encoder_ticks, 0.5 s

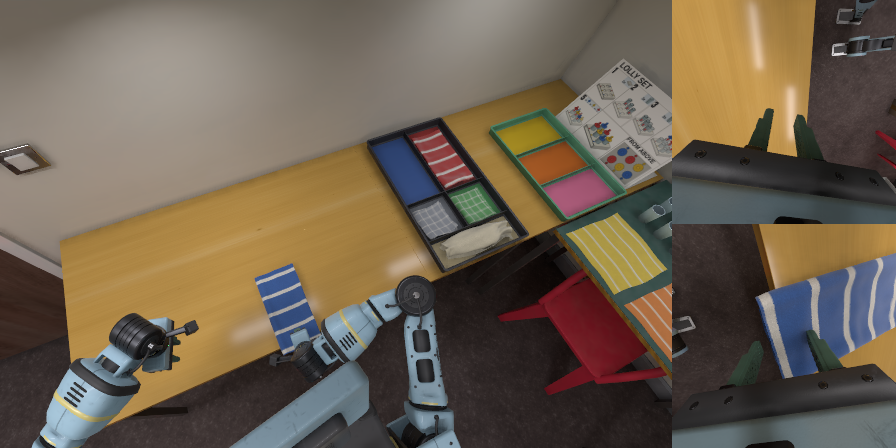R joints 140 26 -107 130 -109 80 17, 440 -79 830, 40 -1 -92, 92 0 40, 62. L joints 154 41 -100 95 -67 98 -52, 522 224 1001, 0 0 -100, -97 26 0, 30. Torso joints 296. Base. Camera 259 -64 1943, 41 -22 -89, -41 -91 4
3641,2343,827,3527,810,2955,2242,62,3796,2519,905,3130,1283,3159,1459,30,296,0,0,2048

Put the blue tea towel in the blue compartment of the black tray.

3649,2322,777,3546,668,2969,2318,65,3801,2518,907,3129,1286,3163,1459,30,292,0,0,2048
